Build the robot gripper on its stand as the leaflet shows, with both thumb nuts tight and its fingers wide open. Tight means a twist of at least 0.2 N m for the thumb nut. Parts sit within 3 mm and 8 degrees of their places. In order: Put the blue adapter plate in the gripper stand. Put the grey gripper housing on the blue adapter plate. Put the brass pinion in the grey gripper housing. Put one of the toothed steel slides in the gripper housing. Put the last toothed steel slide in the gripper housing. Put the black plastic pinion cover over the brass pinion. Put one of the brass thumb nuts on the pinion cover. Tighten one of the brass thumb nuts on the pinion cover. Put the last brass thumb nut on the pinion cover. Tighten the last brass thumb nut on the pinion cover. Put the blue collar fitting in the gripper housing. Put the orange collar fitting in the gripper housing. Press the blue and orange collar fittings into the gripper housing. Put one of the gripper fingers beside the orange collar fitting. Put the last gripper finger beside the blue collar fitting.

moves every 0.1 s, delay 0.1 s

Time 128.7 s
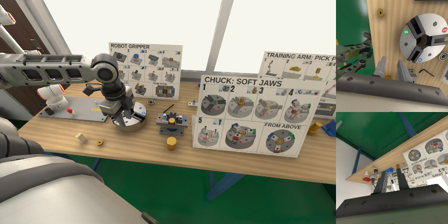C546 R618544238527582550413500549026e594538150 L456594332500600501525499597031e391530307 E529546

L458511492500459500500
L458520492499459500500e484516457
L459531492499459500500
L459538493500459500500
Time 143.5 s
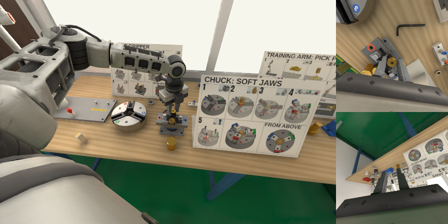C546 R618544238528582550413500549026e594538150 L505603354500600501577499563033e438528336 E529546

L500501500500443500500
L500500500500443500500
L500501499499443500500e500500500
L500501500500442500500
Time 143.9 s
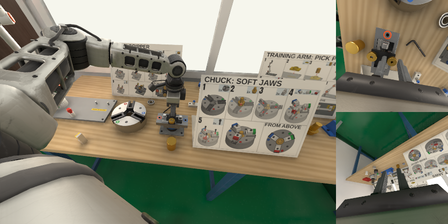C546 R618544238528582550413500549026e594538150 L505603354500600500501500600030e438528336 E529546

L500500500500442500500
L500500499500443500500e501498500
L500500500500443500500
L500499500500443500500
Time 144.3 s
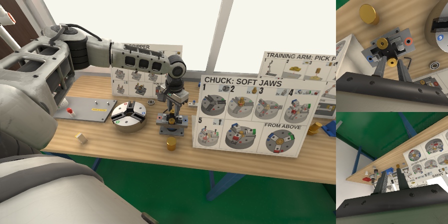C546 R618544238528582550413500549026e594538150 L505603353500600500423499564030e438528336 E529546

L499500500500443500500e500499500
L500500500500443500500
L501500500500443499500e500499500
L500501500500442500500
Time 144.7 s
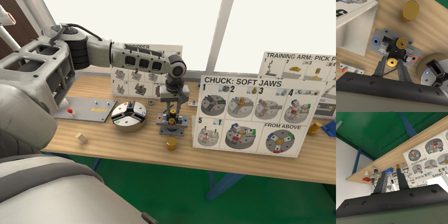C546 R618544238528582550413500549026e594538150 L505603354500600500402500482030e438528336 E529546

L499500500500446500500
L500500500500467500500e501497500
hold
hold
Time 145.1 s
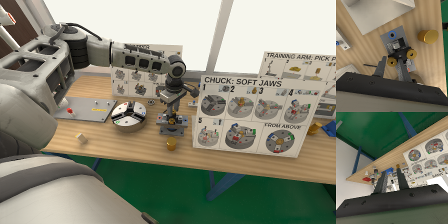C546 R618544238528582550413500549026e594538150 L505603354500600500431500428030e438527336 E529546

hold
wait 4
L500501500
hold
hold
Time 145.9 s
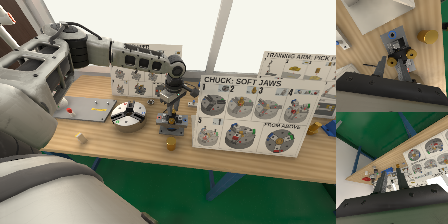C546 R618544238528582550413500549026e594538150 L505603354500600500431500428030e439527336 E529546

hold
L500500500500523500469
L500500500500547500500
L500500500500555500500
L500500500500555500500e500500500
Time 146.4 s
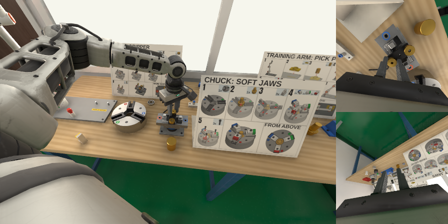C546 R618544238528582550413500549026e594538150 L505603354500600500410500456024e438528336 E529546

L500500500500555500500
L500500500500552500500
L500500500500532500500e501498500
L500500500500511500500
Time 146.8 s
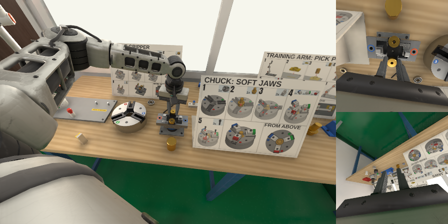C546 R618544238528582550413500549026e594538150 L505604353500600500407500536023e438529336 E529546

hold
hold
L500500500500525500500
L500500500500550501500
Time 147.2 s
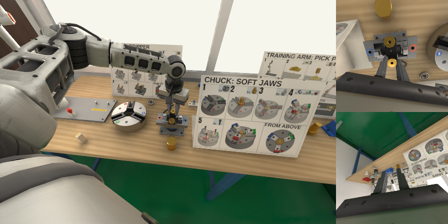C546 R618544238528582550413500549026e594538150 L505603353500600500411500545023e438528336 E529546

L500500500500557501500e501499500
L500500500500558500500
L500500500500559500500
L500500500500558500500e500501500
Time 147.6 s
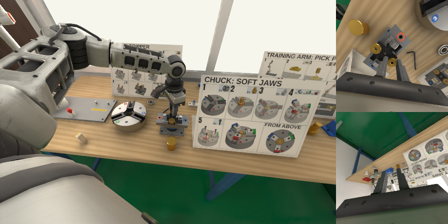C546 R618544238528582550413500549026e594538150 L505603354500600500472500596023e438528336 E529546

L500500500500558500500
L501500500500559500500e501499500
L500500500500559500500
L500500499501554500500
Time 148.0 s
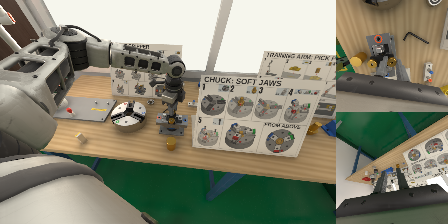C546 R618544238528582550413500549026e594538150 L505603354500600500558500582023e438528336 E529546

L500500499500533500500
L500500500500512500500
hold
hold
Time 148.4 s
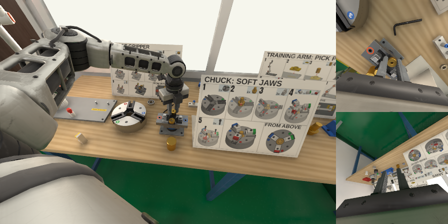C546 R618544238528582550413500549026e594538150 L505603354500600500591500542023e438529336 E529546

L500500499500475500510e501496500
L500500499500451500507
L500500500501443500500
L500500501500442500500e501498500
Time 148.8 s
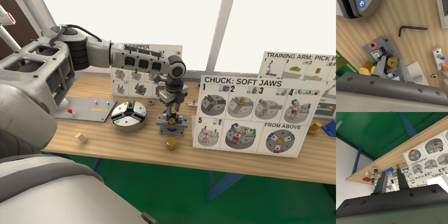C546 R618544238528582550413500549026e594538150 L505603353500600500570500571032e438528336 E529546

L500500501500443500500
L500500500500443500500
L500500499500443500500
L500500500500443500500e501497500
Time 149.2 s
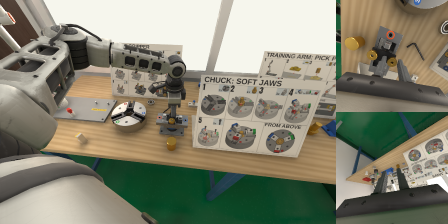C546 R618544238528582550413500549026e594538150 L505603353500600500490500599030e438528336 E529546

L500500500500442500500
L500499500500442500500
L500500500500443500500
L500500500500443500500e501497500
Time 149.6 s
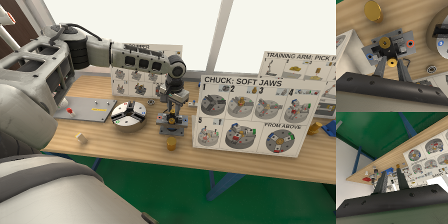C546 R618544238528582550413500549026e594538150 L505603353500600500416500555030e438528336 E529546

L500500500500443500500
L500500500500443500500
L499501500500443500500
L500500500501446500500e501497500
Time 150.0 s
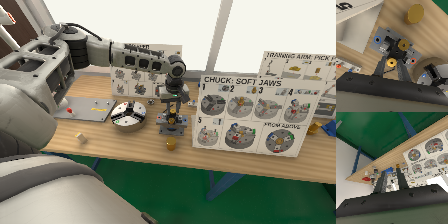C546 R618544238528582550413500549026e594538150 L505603353500600500404500471030e438528336 E529546

L501500500501467500500
L501500500500489500500
hold
hold
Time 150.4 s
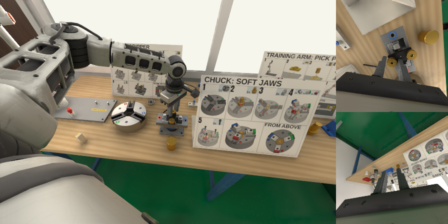C546 R618544238528582550413500549026e594538150 L505603353500600500431500427030e439527336 E529546

L499500500500525500469
L499500500500550500500
L500500500500558500500e500500500
L500500500500558500500
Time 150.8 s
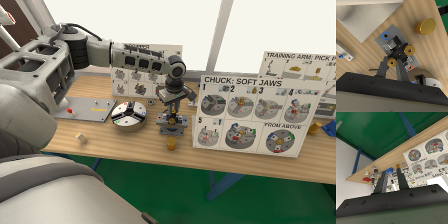C546 R618544238528582550413500549026e594538150 L505603353500600500409500458023e438528336 E529546

L500500500500558500500
L500500500500559500500e500500500
L500500500500559500500
L500500500500558500500
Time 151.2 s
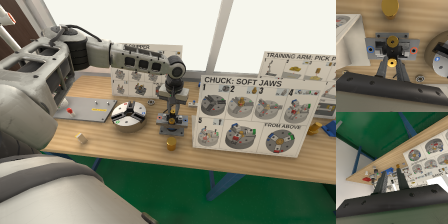C546 R618544238528582550413500549026e594538150 L505604353500600500410500544023e438528336 E529546

L500500500500558500500e501499500
L500500500500559501500
L500500500500559501500
L500500500500558500500
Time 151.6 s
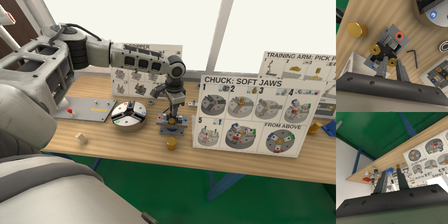C546 R618544238528582550413500549026e594538150 L505603354500600500479500598023e438528336 E529546

L500500500500558500500e501498500
L500500500500559500500
L500500500500559500500
L500500500500554500500
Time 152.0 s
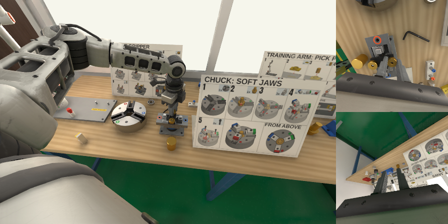C546 R618544238528582550413500549026e594538150 L505603354500600500563500578023e438528336 E529546

L500500500500533500500e501497500
L500500500500511500500
L500500499500502500500
hold
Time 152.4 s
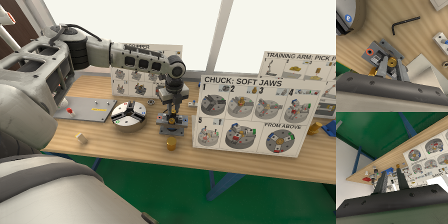C546 R618544238528582550413500549026e594538150 L505603354500600500593500536023e438528336 E529546

L500500500500496500510
L500500500500476500508
L500500500500455500500
L500500500500445500500
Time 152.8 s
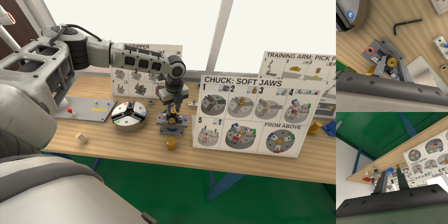C546 R618544238528582550413500549026e594538150 L505603354500600500587500550031e438528336 E529546

L500500500500444500500e501497500
L500500500500444500500
L500499500500444500500
L499500500500444500500
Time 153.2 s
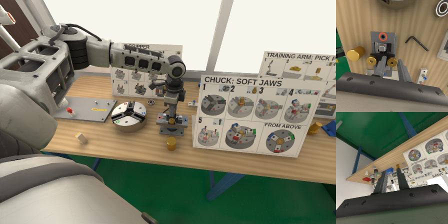C546 R618544238528582550413500549026e594538150 L505603354500600500520500598031e438528336 E529546

L500500500500443500500e501497500
L500500500500443500500
L501500500500448500500
L500501500500468500500
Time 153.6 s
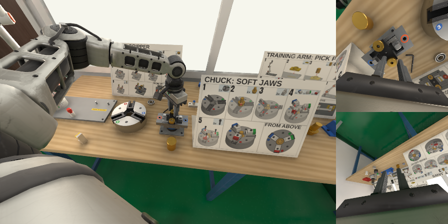C546 R618544238528582550413500549026e594538150 L505603354500600500438500578031e438528336 E529546

L500500500500489500500
hold
hold
L500500500500524500469
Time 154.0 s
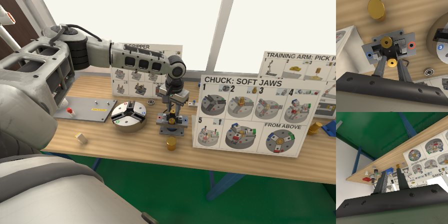C546 R618544238528582550413500549026e594538150 L505603353500600500418500557031e438528336 E529546

L500500500500548500500e500500500
L500500500500556500500
L500500500500556500500e501497500
L500500500500556500500
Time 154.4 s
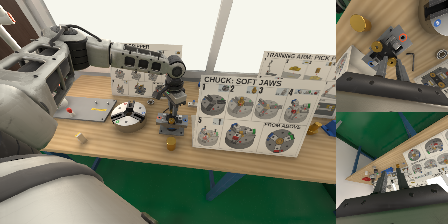C546 R618544238528582550413500549026e594538150 L505603353500600500463500593023e438529336 E529546

L500500500500557500500
L500500500500557500500
L500500500500556500500e501498500
L500500500500556500500
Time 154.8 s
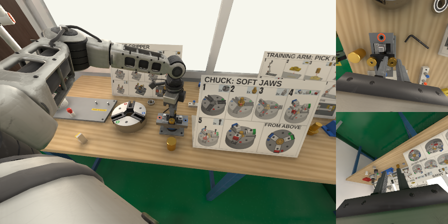C546 R618544238528582550413500549026e594538150 L505603353500600500546500589023e438529336 E529546

L500500500500553500500
L500500500500532500500
L500500500500511500500
hold
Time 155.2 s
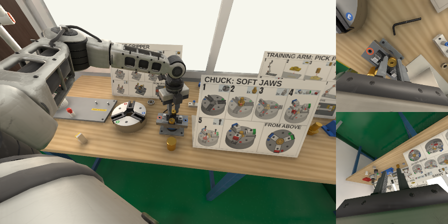C546 R618544238528582550413500549026e594538150 L505603354500600500593500537023e438529336 E529546

hold
L500500500500476500510
L500500500500452500508e501497500
L500500500500444500500
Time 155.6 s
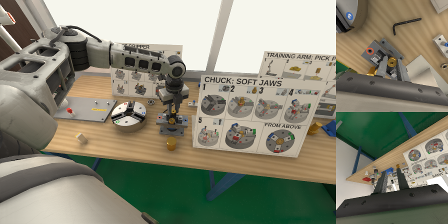C546 R618544238528582550413500549026e594538150 L505603354500600500587500549033e438529336 E529546

L500500500500444500500
L499500499500444500500
L500500500500443500500e501497500
L500500500500443500500
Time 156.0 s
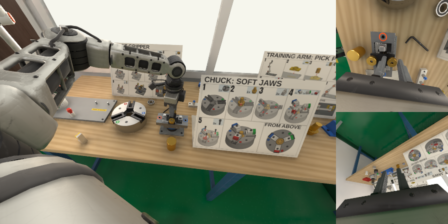C546 R618544238528582550413500549026e594538150 L505603353500600500520500598031e438529336 E529546

L500500500500444500500
L500500500500444500500e500500500
L500500500500448500500
L500500500500468500500
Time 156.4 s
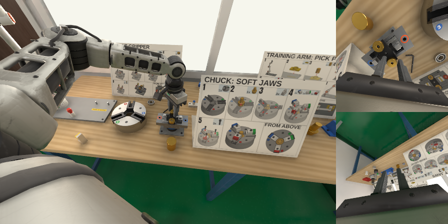C546 R618544238528582550413500549026e594538150 L505604353500600500438500578031e438528336 E529546

L500500500500489500500
hold
hold
L500500500500525500469e501497500
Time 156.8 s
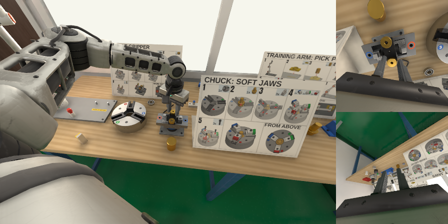C546 R618544238528582550413500549026e594538150 L505604353500600500418500557031e438529336 E529546

L500500500500550500500
L500500500500558500500
L500500500499558500500
L500500500500558500500e501498500
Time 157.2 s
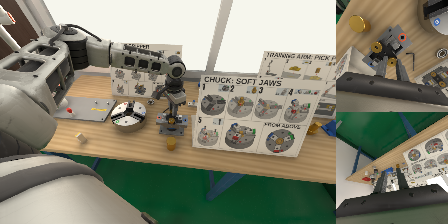C546 R618544238528582550413500549026e594538150 L505604353500600500465500594023e438528336 E529546

L500500500500559500500
L500500500500559500500
L500500500500558500500
L500500500500558501500e501499500
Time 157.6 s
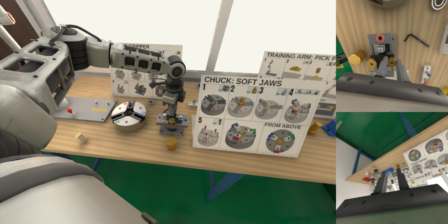C546 R618544238528582550413500549026e594538150 L505603354500600500551499586023e438529336 E529546

L500500499500558500500
L500500499500559500500
L500500499500559501500e501499500
L500500500500558501500
